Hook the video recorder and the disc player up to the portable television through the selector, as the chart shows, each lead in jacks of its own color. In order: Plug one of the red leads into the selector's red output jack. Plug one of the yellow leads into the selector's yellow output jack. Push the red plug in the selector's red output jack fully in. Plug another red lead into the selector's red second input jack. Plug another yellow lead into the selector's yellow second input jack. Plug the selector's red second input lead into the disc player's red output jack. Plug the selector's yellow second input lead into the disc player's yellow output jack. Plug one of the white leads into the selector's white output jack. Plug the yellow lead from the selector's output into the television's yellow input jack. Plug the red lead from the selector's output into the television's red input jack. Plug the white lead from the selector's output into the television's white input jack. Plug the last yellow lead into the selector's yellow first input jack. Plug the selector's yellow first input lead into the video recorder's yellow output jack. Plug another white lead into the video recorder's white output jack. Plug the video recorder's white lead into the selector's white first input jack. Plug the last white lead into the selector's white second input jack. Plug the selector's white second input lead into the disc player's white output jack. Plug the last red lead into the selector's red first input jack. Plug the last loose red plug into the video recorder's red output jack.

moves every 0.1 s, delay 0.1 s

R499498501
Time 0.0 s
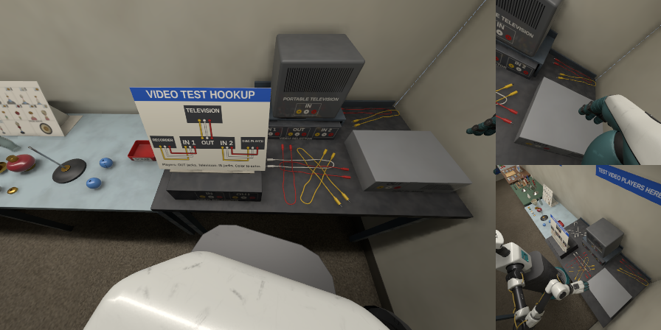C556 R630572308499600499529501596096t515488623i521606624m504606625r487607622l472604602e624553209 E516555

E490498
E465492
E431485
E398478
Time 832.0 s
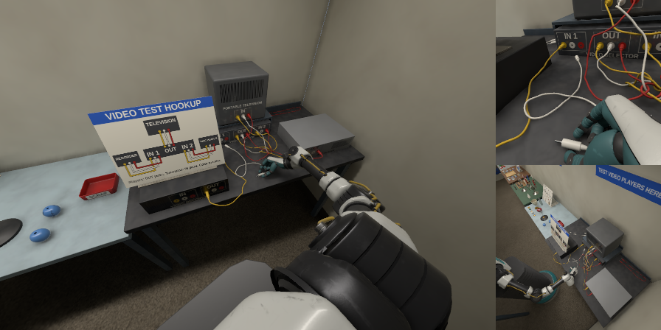C546 R520664391438573471458501591008t516530624i515563626m506543574r490540566l479539560e577603308 E462545

Rt499504500i500495500
Rt499504500i500494500
Rt499505500i501494500
Rt499501499i500497499
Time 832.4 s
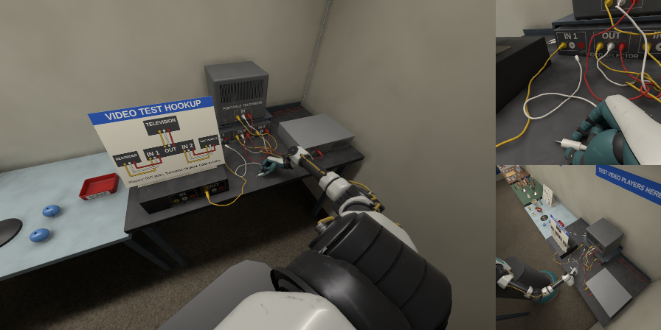C546 R520664391438573471458501591002t516534625i516559626m506543574r490540566l479539560e577603309 E462545

Rt500506498i501493497m500500499l500500499
Rt500511496i502489495m500500497r500500497l500500497
Rt500514495i502487495l501500497
Rm500500497r500500497
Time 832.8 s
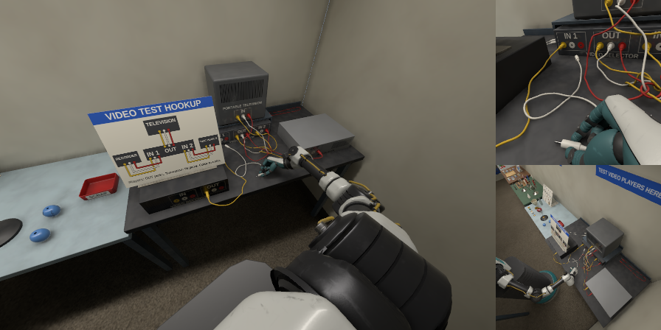C546 R520664391438573471458501591000t516535624i516556625m506543573r490540565l478539558e577603308 E462545

Rt500513496m500500497r500500497l501501498
R499498499m500500497l500500498
Rm500500497r500500497l500500498
R499496499t500511497i502490497m500500497r500501497l500500498
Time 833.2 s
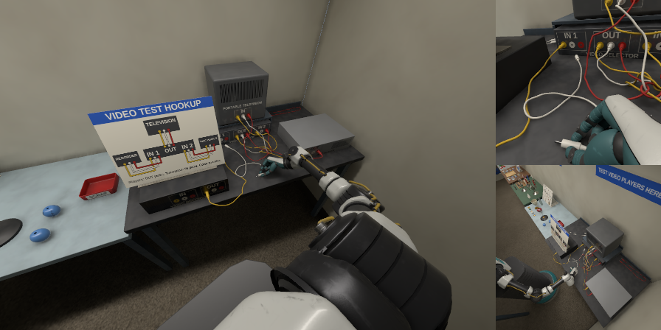C546 R520664391438573470458502591000t516535624i516556625m507544569r490540561l479540555e577603308 E462545

R499495499t500507498i501494498m500500497l500501498
R499493499t500505498i501495498r500501498
R498492498m500501499r500501499
R499490499r500501500
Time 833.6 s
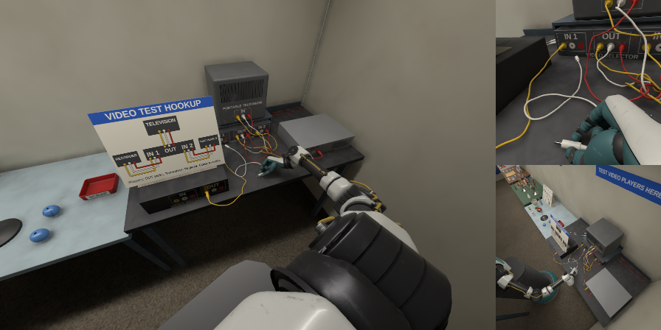C546 R520663391438573471458501591000t515535624i516557625m507544565r490541558l479541553e577603308 E462545

R499490499
R499490500
R499491499
hold
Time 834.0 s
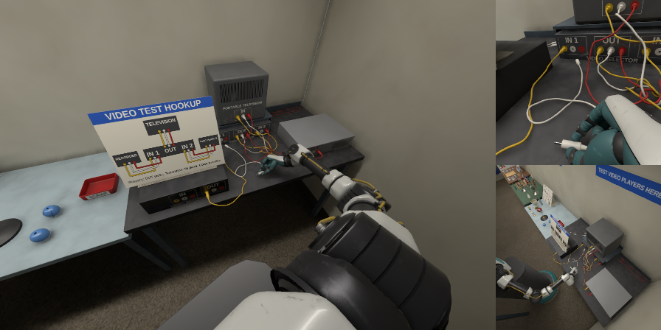C546 R520660391438573471458501591001t515535624i516557625m507545565r490542558l479541553e579601308 E462545

hold
Rt501506499i500495499m500499501l500500501
R499498499
hold
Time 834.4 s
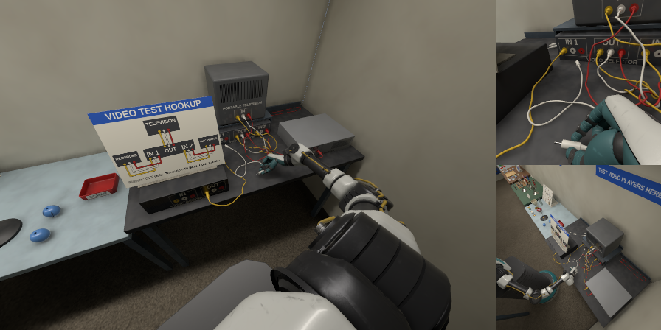C546 R520659391438573471458501591001t515535624i516557625m507544565r490542558l478541553e580600308 E462545

hold
R499497497501502500500
R499495495501505500500
R500493493502508501500
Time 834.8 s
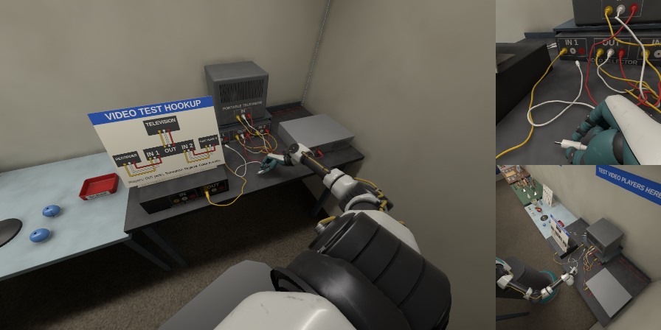C546 R520659391438573471459501591000t515535624i516557626m507544566r490542558l478541553e581600308 E462545

R499492492502509501500
R499492491502511501500
R498491491503512501500
R498491491503512501500t502506498i501493498
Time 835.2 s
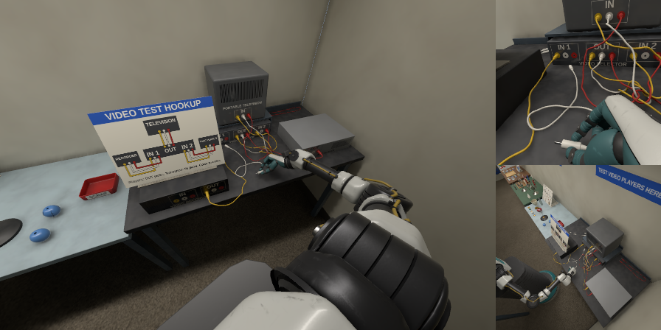C546 R519657389435573481470499595000t515535624i516557626m507544566r490542558l478541553e588595304 E462545

R497491491502511501500i501494498
R497492491501510501500t502507498i501493498
R497493491500510501500t501508497i501492497m500501499l500500499
R497493491500511501500t501510497i502491497m500501498r500501499l500501498
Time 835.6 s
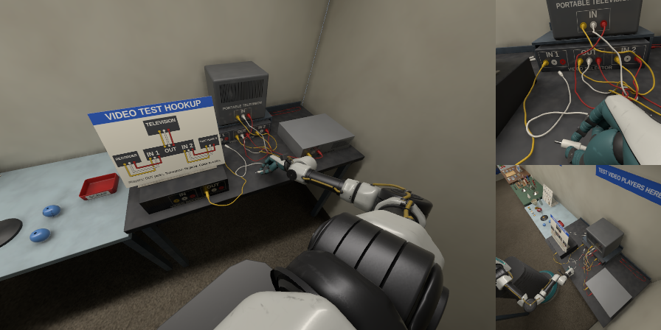C546 R519654386432573493485495599000t517535624i516557626m507544566r490542558l478541553e594593299 E462545

R497494491500511501500t501511496i502489496m500501498r500501498
R498494491500511501500t501510497i502490497m500500498
R498494491499512501500t501509497i501491497
R498494491499512501500t500505499i500495498
